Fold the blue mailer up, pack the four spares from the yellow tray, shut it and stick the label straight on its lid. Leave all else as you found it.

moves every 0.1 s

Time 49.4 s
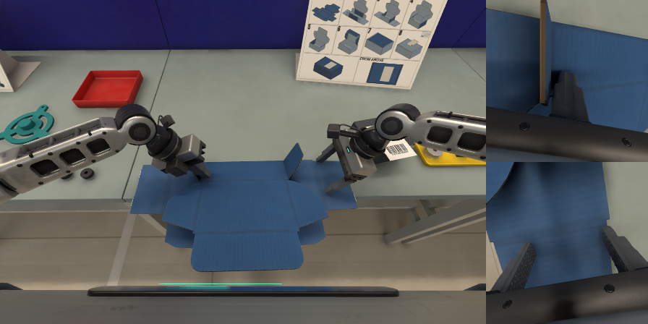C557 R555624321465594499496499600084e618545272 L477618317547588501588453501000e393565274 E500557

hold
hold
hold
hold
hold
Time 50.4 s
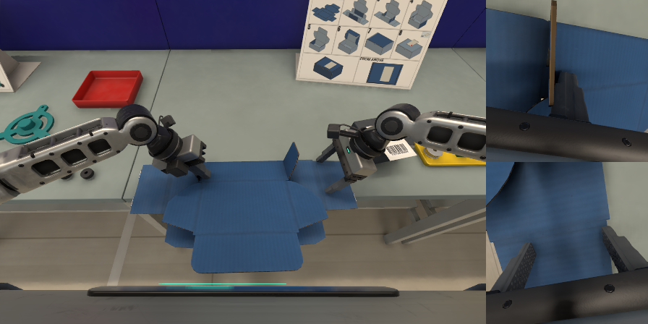C557 R555624321465594499496499600084e618545272 L477618317546589501589454501000e393565274 E500557

hold
L498517500
hold
L498518500
L498519500
hold
L498519500499499501500
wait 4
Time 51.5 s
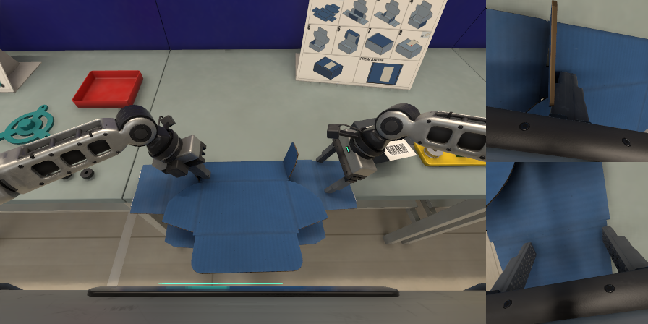C557 R555624321465594499496499600084e618545272 L477619317546589502589454501000e393565274 E500557

hold
hold
L498505503497499495500
L498491505494499489500
L498485506491495485500
L499484506488492483500
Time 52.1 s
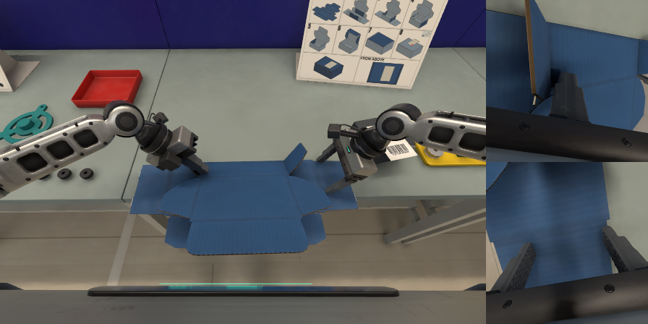C557 R555623320465594499496500600084e618545271 L476613318561579495579440510000e391564272 E500557

L500488505485490483500
L500491503484490485500
L500492501483489486500
L500492501482489487500
L499493501482489488500
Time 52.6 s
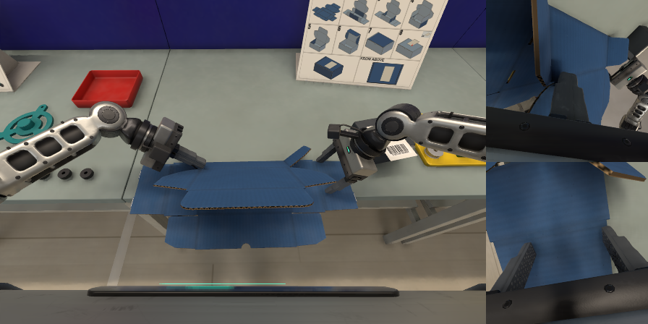C557 R555624320465594499496500600084e618545271 L476608319582556488555430545000e390566267 E500557

L499493502482490488500
L499493503482490488500
L499493504481490489500
L499493505481491489500
L499492508481492488500
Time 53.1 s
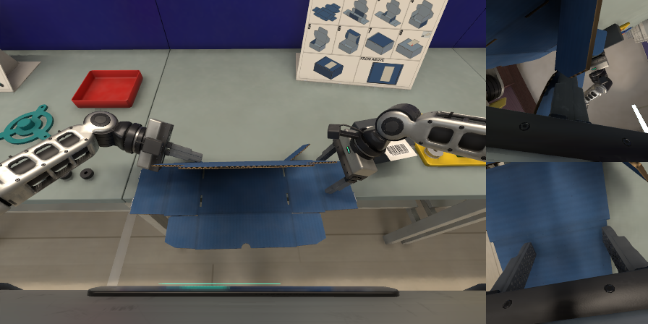C557 R555624320465594499496500600084e618545272 L475604321593535489531440574000e391570264 E500557

L499493509480492489500
L499494511480491491500
L500494514479492492500e504502504
L500494517478492493500
L499496521478492495500
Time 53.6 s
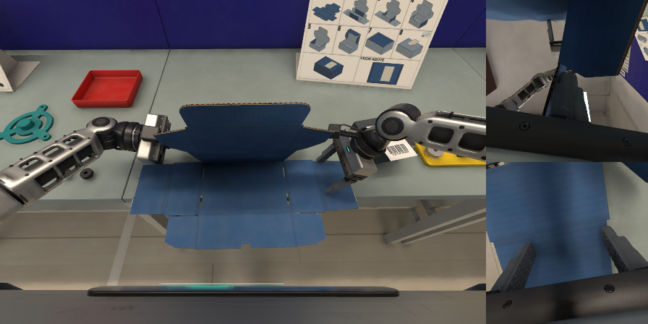C557 R555624320465594499496500600084e618545271 L474599329599513495508475596000e394572266 E500557

L498498525479492496500
L496502534482491498500
L492506540487491500500
L476505529493494500500
R500508499 L459502512
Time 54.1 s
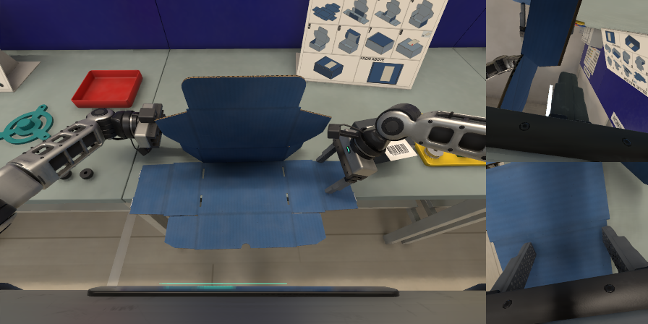C557 R555624320465594499496500600084e618545271 L465600344599510506494500600000e400572273 E500557

R498496498500503498500 L451501505
R495484497500506498500 L452500503501500502500
R488479495500512498500 L461501496507502506500
R483484492500519496500 L471503488513504510500
R480490491499522495500 L483505483516505513500
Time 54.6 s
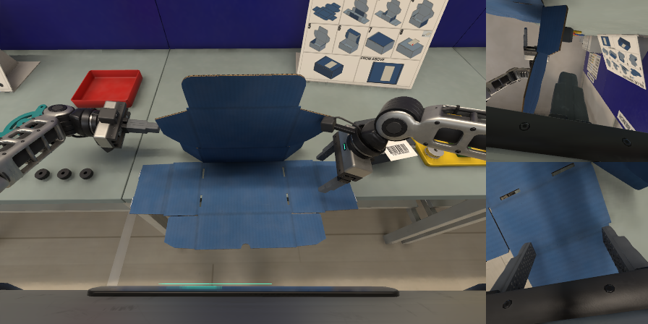C557 R549616317471596506518500598085e619543271 L444601341598520504498486599000e394567271 E500557

R479494490499522496500 L492506481517506514500
R479495491499522496500e492503512 L497505481517506514500
R480495492499522496500 L498505481517506514500
R480495494499523497500 L498505482517506514500
R480497495499523498500 L498504483517506514500
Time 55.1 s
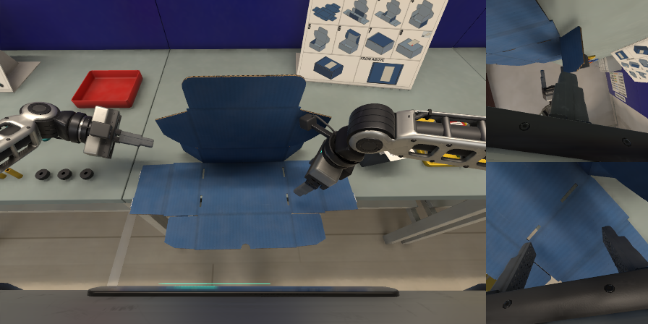C557 R537613312482597514557499582085e614546277 L443604331589545505517456588000e384561260 E500557

R481499499500523499500 L498504484517505514500
R482501502500523500500 L498505483517506514500
R482502503500522500500 L498505484517506514500
R481503504500522500500 L500504485517506513500
R481503505500523501500 L502504484516507513500
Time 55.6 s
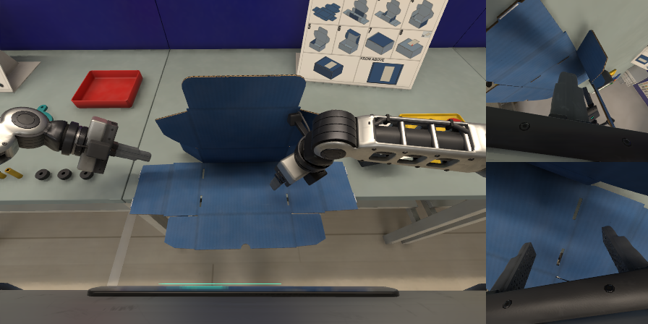C557 R527614314490597520586499551085e604553285 L442606322576564514541438567000e376552251 E500557

R482503506501523501500e478512513 L505504483516508514500
R482503505501522501500e477511513 L510504483515510513500
R482503506500522501500 L516504483514512512500
R481503505500522501500 L522505482513513512500
R482502503501521500500 L526506481513514513500
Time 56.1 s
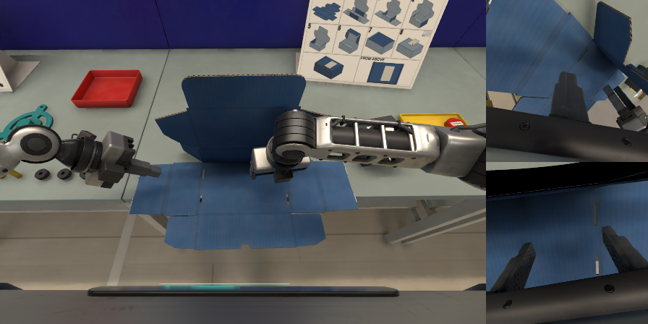C557 R517615316498597524599499510085e591560292 L451608312561577519568437537000e373546247 E500557

R490501501500513500500 L527506482512515513500
R497500501 L528506483512515512500
R500500500 L528507483513515512500
L525506485512513511500
L515503492507508507500
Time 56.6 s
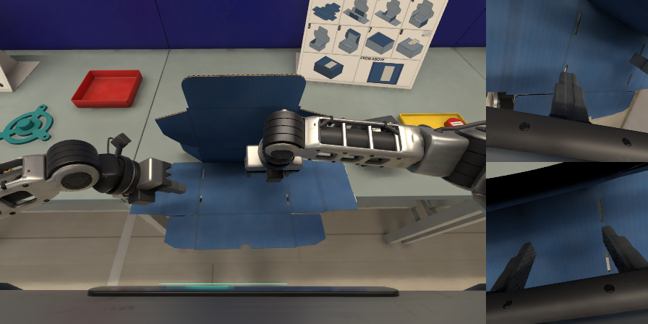C557 R515615317500597524600500503085e587562293 L465611303549584522586449504000e378555251 E500557

hold
hold
hold
B496500500
B483500500
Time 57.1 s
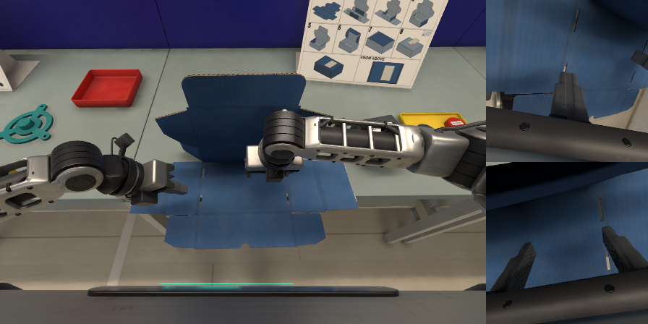C557 R515615316500597523600500503085e587562293 L465612303548585522587450503000e378557252 E500557

B467500500
R500498497501500500500 L500499497 B456500499
R500499498 B455500499
B462500500
B477500500
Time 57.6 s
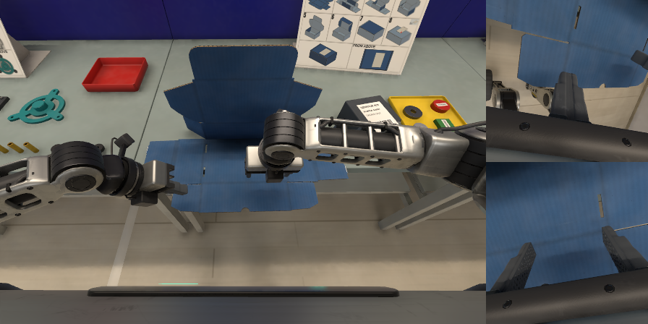C557 R515615317500597524600500503085e587562295 L465611303548585522587450502000e378557254 E500557

hold
hold
hold
hold
hold
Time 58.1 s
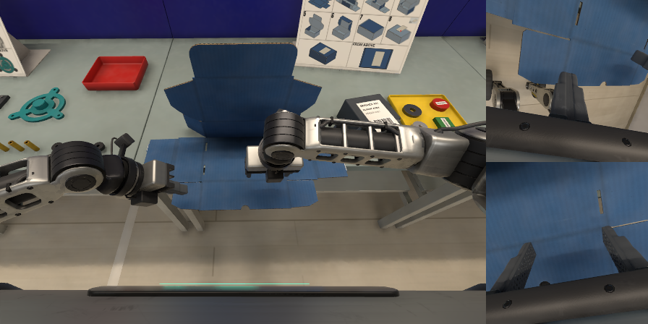C557 R515615317500597524600500503085e587562293 L465612303548585522587450502000e378557252 E500557

hold
L500500500
hold
hold
hold
R499502519501500500500
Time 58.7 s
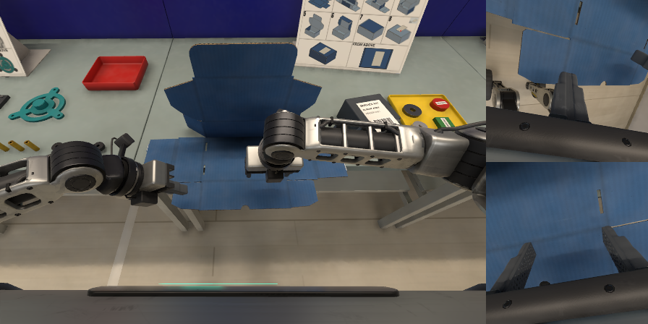C557 R515615317500597524600500503085e587562293 L465612303548585522587450502000e378557252 E500557

R498504539502500500500
R497504546503500500500
R496504544
R496508538502500501500
R498513531503501501500
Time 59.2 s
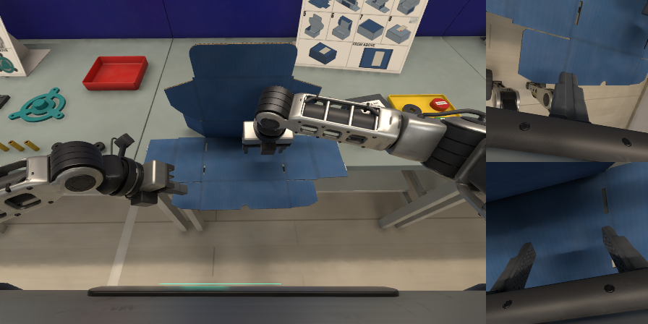C557 R513618339500596527600500503085e580561296 L465612303548585522587450503000e378557252 E500557

R500517518e493502502
R500519505501500500500
R499516500
R499513499
R500514499
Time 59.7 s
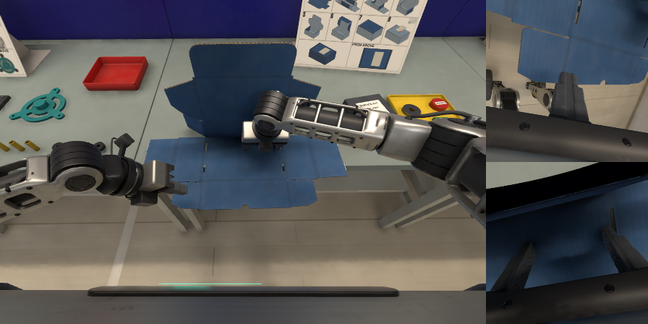C557 R513624344500595530600500502085e578562298 L465611303548585522587450502000e378557252 E500557

hold
hold
hold
L508489517501500504500
L517478533501499507500
L521474540501499508500
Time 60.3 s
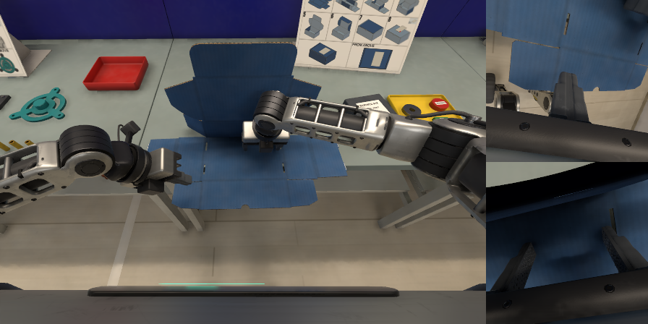C557 R513624344500595530600500502085e578562297 L469607310544587524589455502000e383562260 E500557

L521476539502499509500
L520480541507497507500
L520487544511495505500
L518496542515494503500
L515504540519493500500
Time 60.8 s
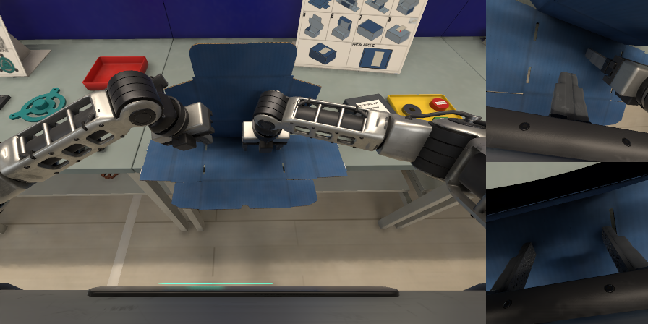C557 R513624344500595530600500502085e578562297 L479598330532587537594465502000e400568279 E500557

L513513538519493498500
L511519536517493498500e515514498
L506523531511496499500
L502523524
L500516520
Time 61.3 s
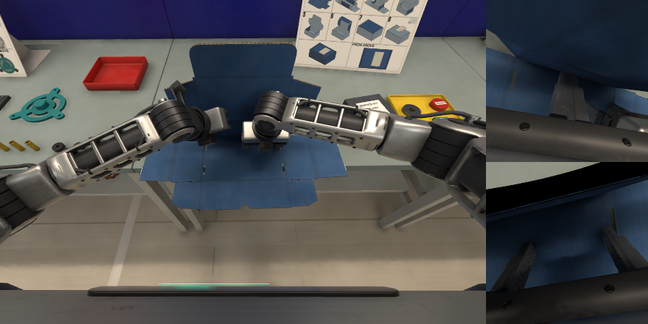C557 R513624344500595530600500502085e578562297 L485607350528574562593463502000e407574279 E500557

L500507519
L500502519
L499502516
L498501511
hold
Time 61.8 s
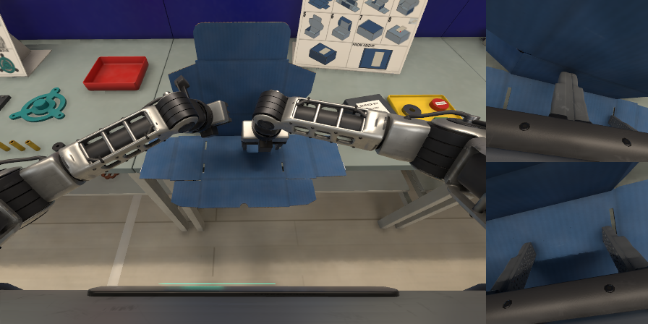C557 R513624345500595531600500502085e578562298 L485609357529574561593463502000e410574282 E500557

hold
L499502503
L499501495
L500499485
L500491477
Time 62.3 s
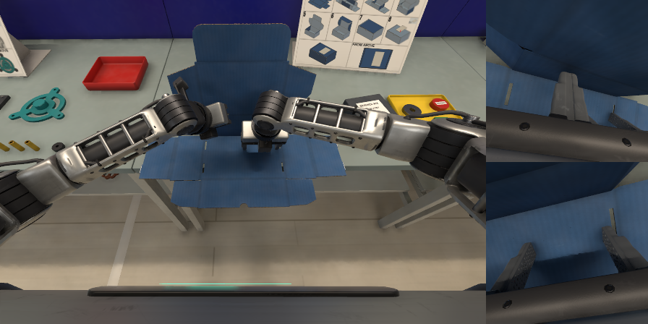C557 R513624344500595531600500502085e578562297 L485608353528573562593463502000e409574280 E500557

L499484473499500500500
L495481471495502501500e486491498
L491481468489504501500e482485501
L487486468484505501500
L486491469482507501500
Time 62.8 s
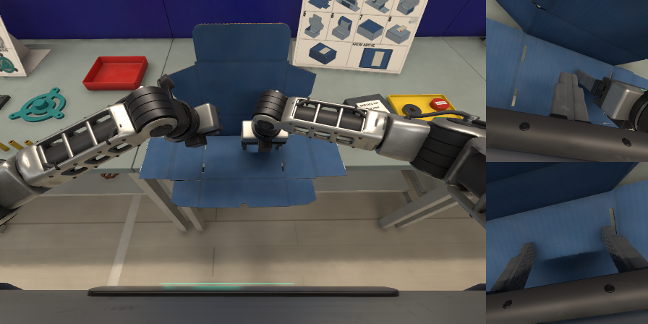C557 R513623345500595531600500502085e578562297 L481598336530581550593464503000e401569278 E500557

L485493470482507501500
L485495472482507501500
L491497483488505501500
L497499495
hold
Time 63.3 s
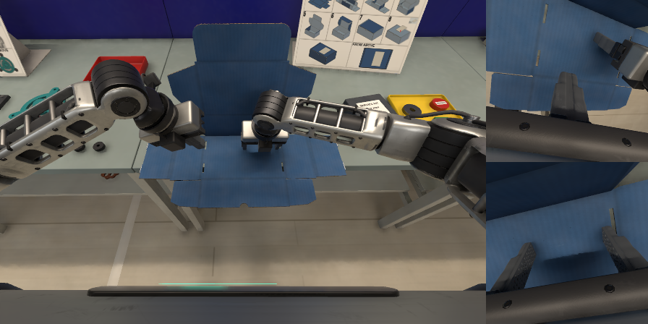C557 R513623345500595531600500502085e578562297 L476596325532591526594466502000e396564278 E500557

hold
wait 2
L500502502
L500502503
hold
hold
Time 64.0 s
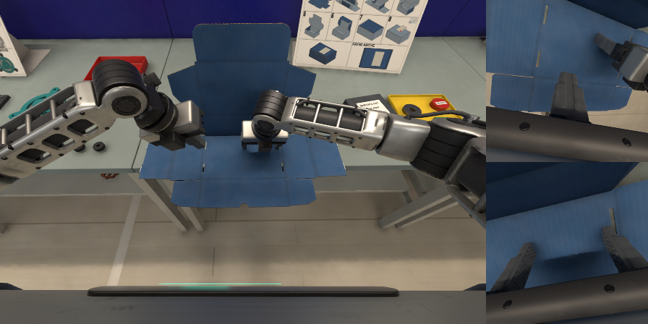C557 R513623345500595531600500502085e578562297 L475596325532591526594466502000e396564278 E500557

hold
L504505480503499497500
L507510459505498495500
L507516453506497494500
L507521457505498494500
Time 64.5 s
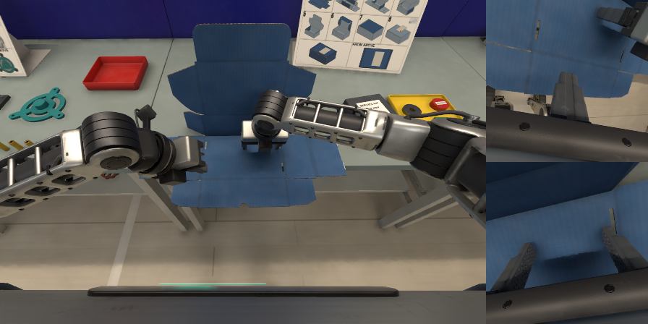C557 R513623345500595531600500502085e578562297 L478600311537587533592460502000e391568268 E500557

L508528461503500495500
L508534466501500495500
L507538471503498496500
L506538476506496499500e503513469
L505535485505497500500e506512478
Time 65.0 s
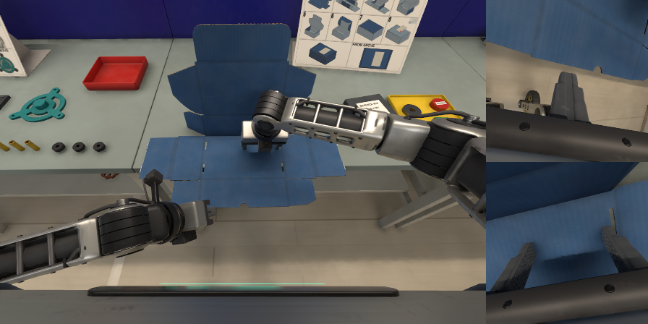C557 R513624345500595531600500502085e578562297 L482620292542581542588453502000e390575249 E500557

L504532497e506509488
L502525508e505506499
L500515515
L500507515
L500501511
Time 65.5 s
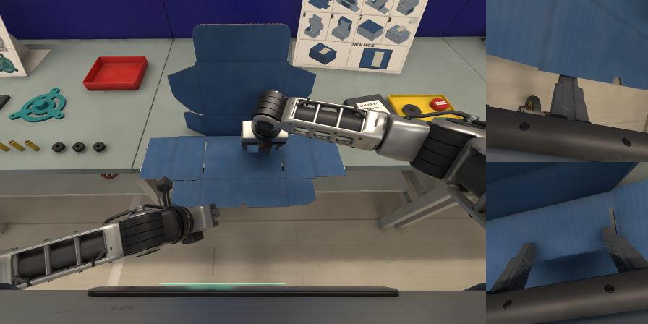C557 R513624345500595531600500502085e578562297 L483630296542580543588453502000e392578248 E500557

L499490507
L498480506500500499500
L498477509498501498500
L499478512497502497500
L501478516496503495500
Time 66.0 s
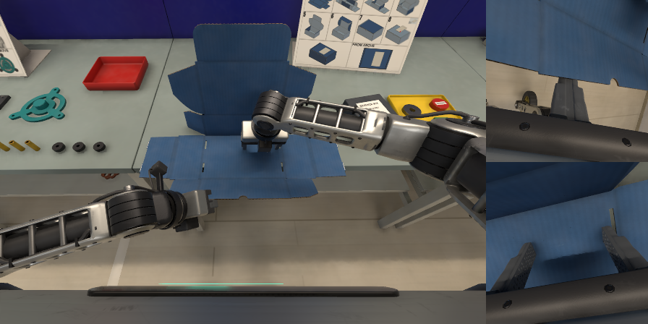C557 R513624345500595532600500501085e578562297 L482620299546581538587450502000e390574252 E500557

L501479518494504494500
L502480523492505494500
L503483526491506495500
L503486529491506497500
L502490530491506498500
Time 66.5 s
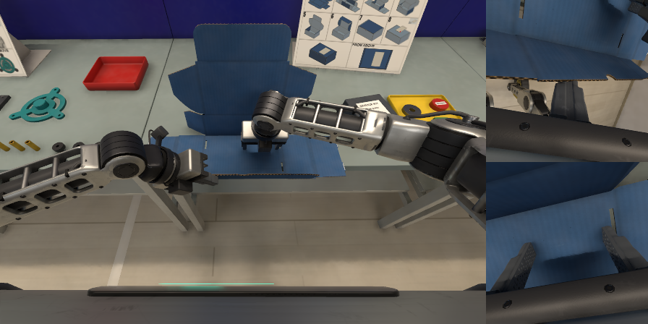C557 R513624345500595532600500501085e578562297 L483610311556581519582443501000e389567264 E500557

L502493530490506500500
L501497530491506503500
L501502529493505505500
L500507526494504506500
L500510523494503506500
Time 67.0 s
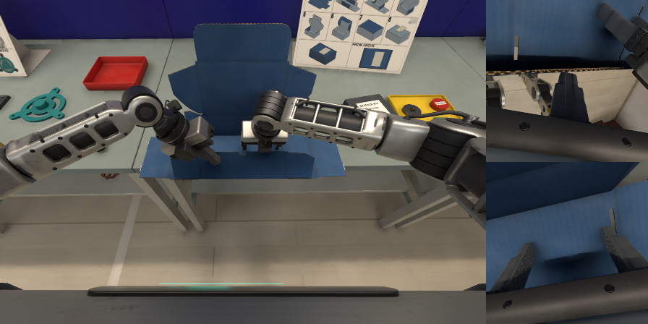C557 R513624345500595532600500501085e578562297 L484611324551586500586449502000e398566278 E500557

L500511520496503506500
L500507514498502504500
L500503508500500502500
hold
hold
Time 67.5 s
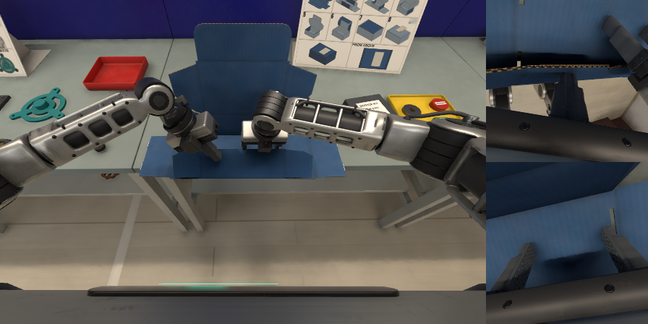C557 R513624345500595532600500501085e578562297 L484613328547588496588453502000e403566284 E500557

hold
hold
L499504510501501501500
L499507515500502501500
L499509514499502502500
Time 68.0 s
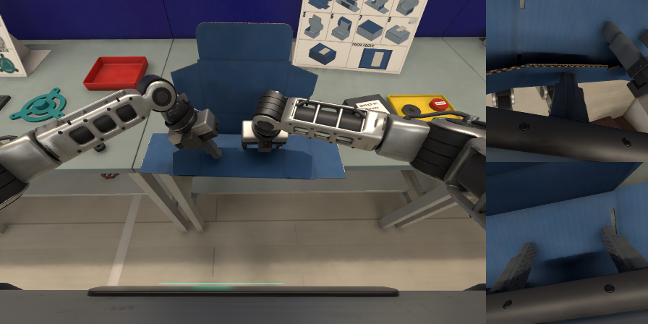C557 R513624345500595532600500501085e578562298 L484614330546589493589454500000e405566285 E500557

L499511508
L499511507500500502500
L499512506e503499503
hold
L500511505
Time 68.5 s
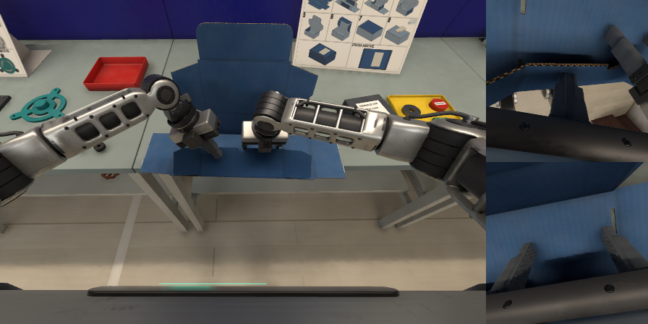C557 R513624345500595532600500501085e578562298 L484616331545589492589455499000e406565287 E500557

L500511505500499502500
L500511504500500502500
L500511504
L500511503
L500511503
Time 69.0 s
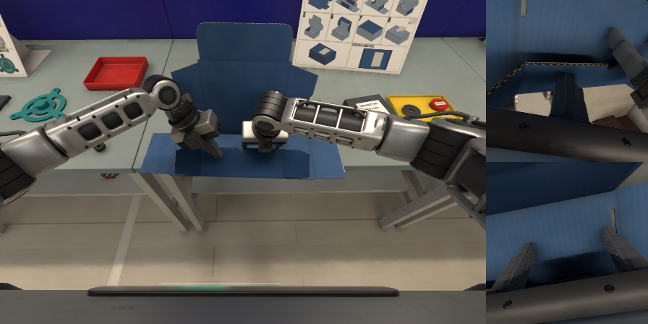C557 R513624345500595532600500501085e578562298 L484617332544590492590456499000e407565287 E500557

L500511503
L500511503499500502500
hold
L500510502
L500510501
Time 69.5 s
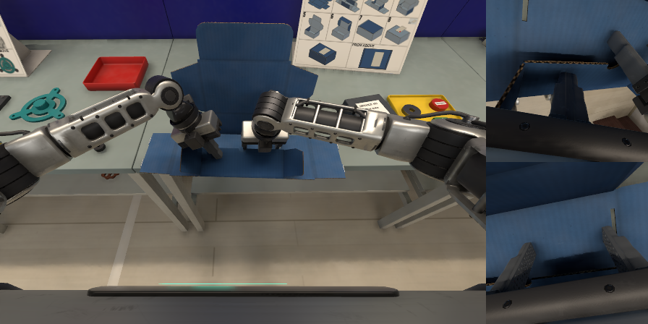C557 R513624345500595532600500501085e578562297 L484618332543590491590457500000e408565288 E500557

hold
L500509500499500501500
L500510501
hold
L500511501
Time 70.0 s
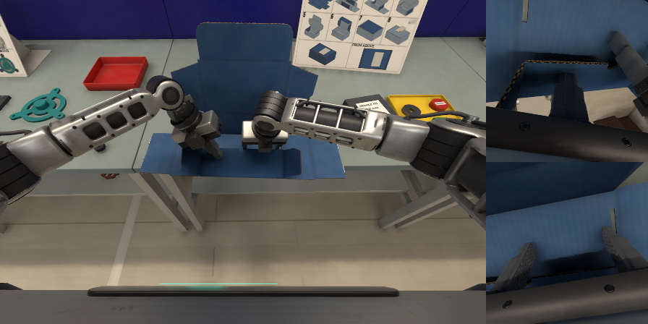C557 R513624345500595532600500501085e578562298 L484618333542590491590457500000e408565288 E500557

L500511501499500501500
L500512501
hold
L500513501499501501500
hold
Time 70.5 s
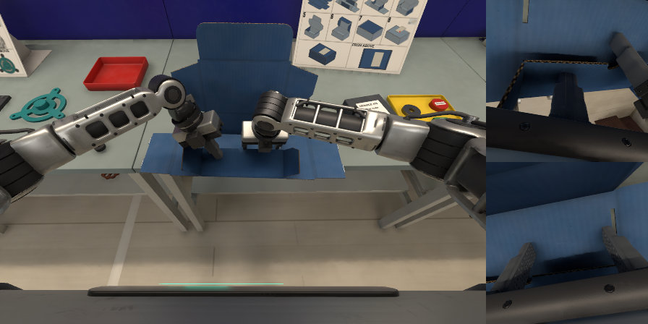C557 R513624345500595532600500501085e578562298 L484618333541591490591459500000e409565289 E500557

L500513501
hold
L500513501
L500514501
L500514501499500500500
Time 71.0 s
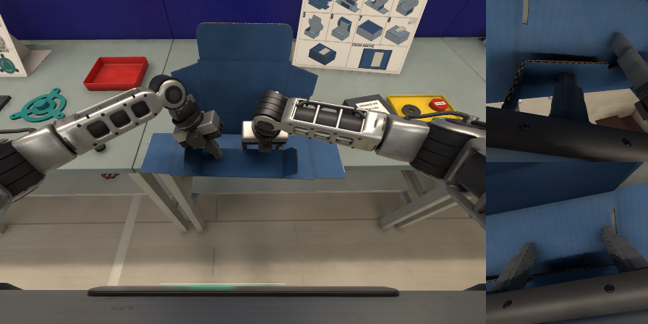C557 R513624345500595532600500501085e578562298 L484619333540591489591459499000e409565289 E500557

L500515501
L500515501500500500500
hold
hold
hold
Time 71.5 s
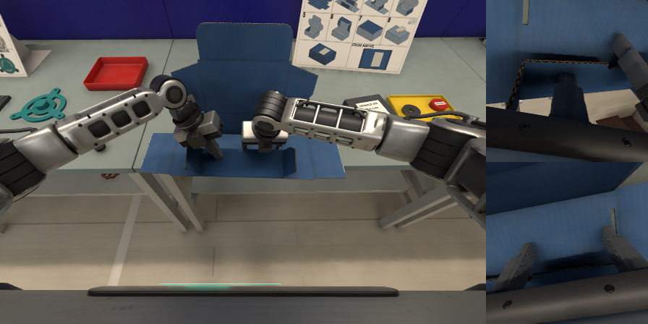C557 R513624345500595532600500501085e578562298 L484619333540591489591460499000e410565289 E500557

hold
hold
hold
hold
hold
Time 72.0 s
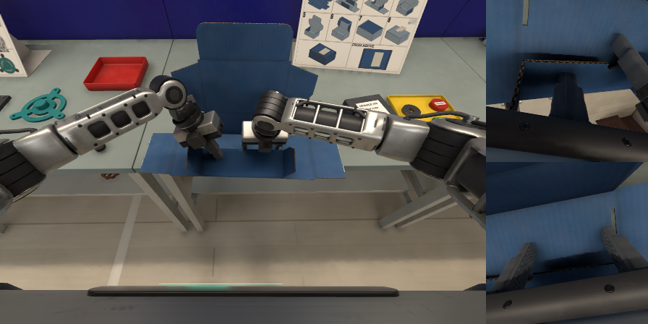C557 R513624345500595532600500501085e578562298 L484619333541591489591459499000e410565289 E500557

hold
L500499499502500498500
L499485495504500494500
L499477483507498490500
L499477470509495488500
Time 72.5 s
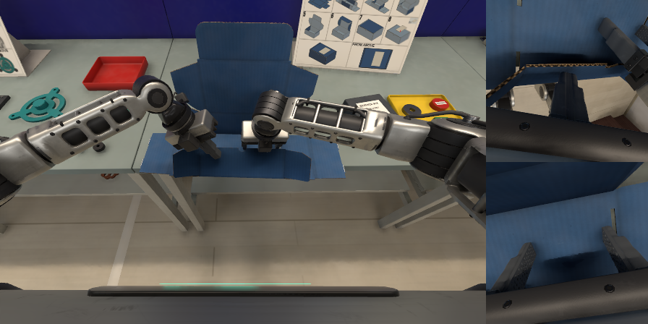C557 R513624345500595531600500501085e578562297 L483611327550587498586450497000e403565284 E500557

L498488460507495488500
L495499457505496489500
L488507459502498489500
L480512464499501489500
L471516472497503490500
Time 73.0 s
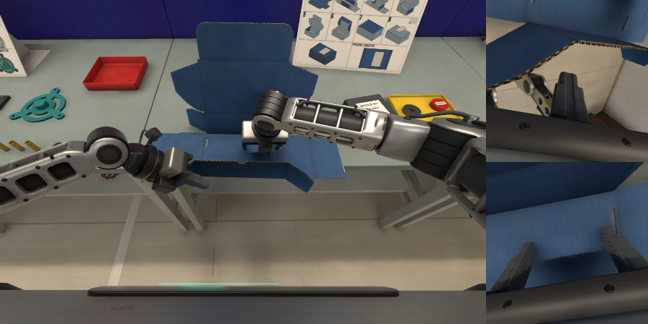C557 R513624345500595531600500501085e578562297 L478612307565576505576435498000e385563261 E500557

L465518479496503490500
L461519487496503490500
L460518496497504492500
L472510515498503495500
L487503531499501498500
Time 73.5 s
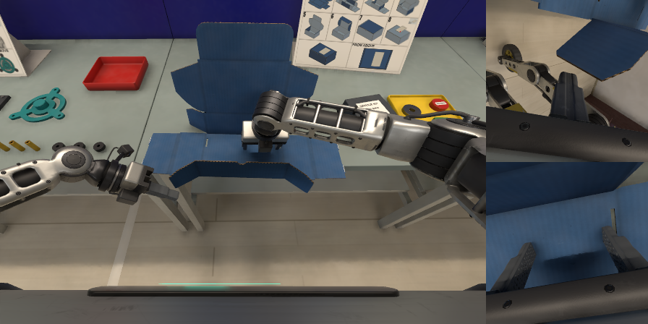C557 R513624345500595531600500501085e578562297 L458620305577564497564423498000e378557251 E500557

L495501539e512512522
L497501540
L506501540
L515501538
L519501533
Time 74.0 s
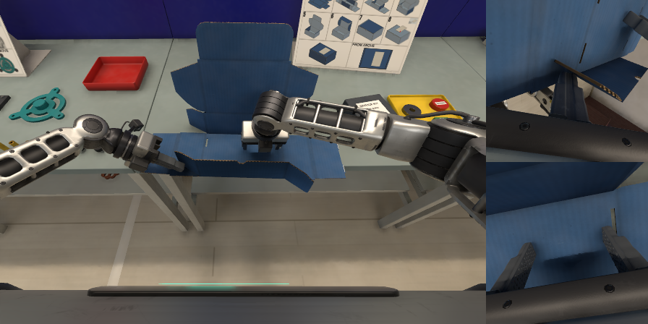C557 R513624345500595531600500501085e578562297 L460621326577564497564423498000e387564264 E500557

L523501526
L527501518
L530501510
L531501502
L531501494
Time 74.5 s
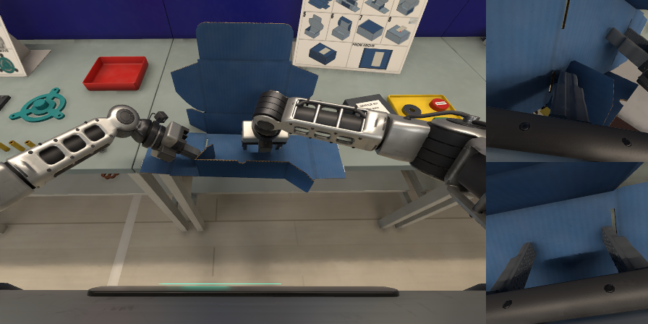C557 R513624345500595531600500501085e578562297 L475621331576565497564424498000e396569273 E500557

L528501485
L522500479e497501496
L512500486
L503501498
L494501514
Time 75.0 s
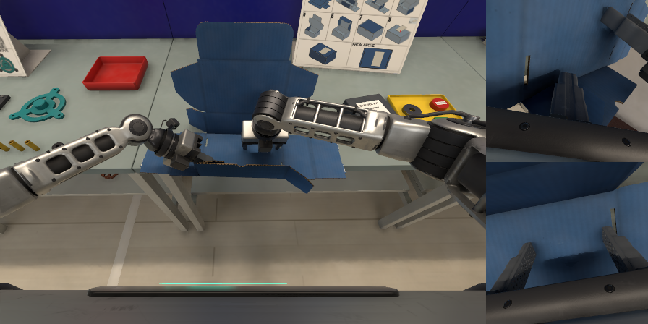C557 R513624345500595531600500501085e578562297 L483620326576564497564424498000e396570272 E500557

L488500527
L480500531
L474500528
L470501524
L471501520
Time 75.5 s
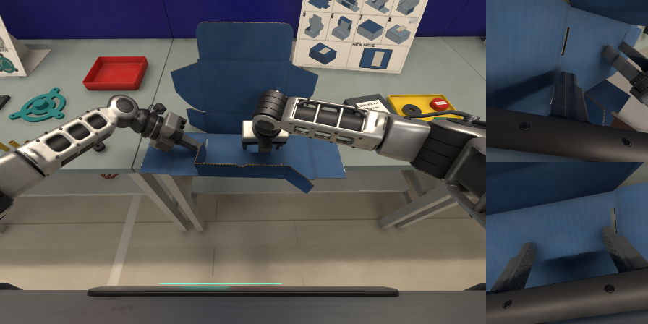C557 R513624345500595531600500501085e578562297 L470620340577564497564423498000e400569277 E500557

L482501512
L494501504
hold
hold
hold
hold
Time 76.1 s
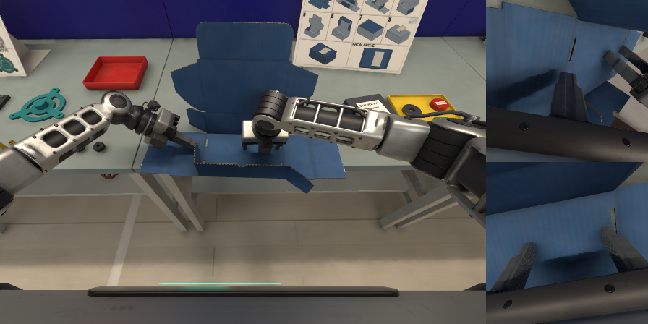C557 R513624345500595531600500501085e578562297 L467620342577564497564423498000e400568278 E500557

L481500507502497500500
L462500513505494500500
L456500519506493500500
L461500525506493500500e495494501
L476500537506493500500e508496513
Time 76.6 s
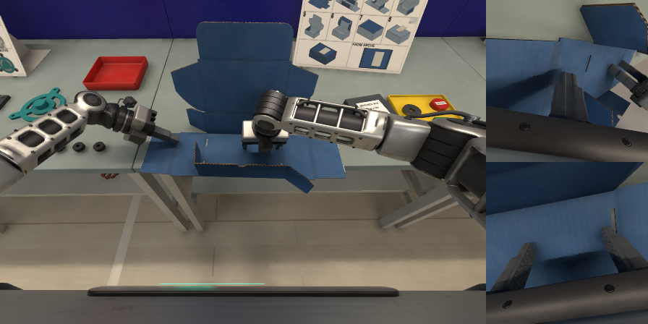C557 R513624345500595531600500501085e578562297 L449620350576564510564424498000e396566276 E500557

L492500546506493500500e522498525
L504501547505493501500
L510502543505494503500
L518502535505494504500
L525501527504495504500
